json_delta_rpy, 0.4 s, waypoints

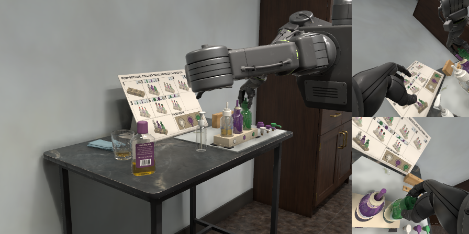R 443 -128 143, 0 0 -100, 91 -42 0, 26, tips 13 21 104, 20 60 105, 5 59 105, -8 36 47, -18 35 42. L 474 141 222, 48 -43 -77, -57 52 -64, 25, tips 6 -21 104, 17 -79 105, 5 -37 53, -9 -36 47, -18 -35 42. Base. Camera -310 1153 397, 65 -73 -20, -75 -66 -1

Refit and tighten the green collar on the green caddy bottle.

{"right": {"position": {"x": 0.2, "y": -0.1, "z": -0.6}, "rotation": {"roll": -0.2, "pitch": -0.3, "yaw": 0.2}, "grip": 0.14, "thumb": {"thumb_x": 1.2, "thumb_y": 16.1, "thumb_z": -4.1}, "index": {"index_x": -1.4, "index_y": -9.0, "index_z": -2.1}, "middle": {"middle_x": 0.0, "middle_y": -6.1, "middle_z": -2.0}, "ring": {"ring_x": 0.2, "ring_y": -1.0, "ring_z": 1.0}, "little": {"little_x": 0.2, "little_y": 0.0, "little_z": -0.1}}, "left": {"position": {"x": 0.3, "y": 0.4, "z": -0.2}, "grip": 0.31, "thumb": {"thumb_x": 0.1, "thumb_y": -0.1, "thumb_z": 0.0}, "index": {"index_x": 0.0, "index_y": 0.1, "index_z": 0.0}, "middle": {"middle_x": 0.0, "middle_y": 0.0, "middle_z": -0.1}, "ring": {"ring_x": 0.7, "ring_y": 1.6, "ring_z": 0.5}, "little": {"little_x": -0.1, "little_y": 1.0, "little_z": 1.0}}, "base": {"forward": -0.1, "left": -0.2, "turn_left": 0.0}}
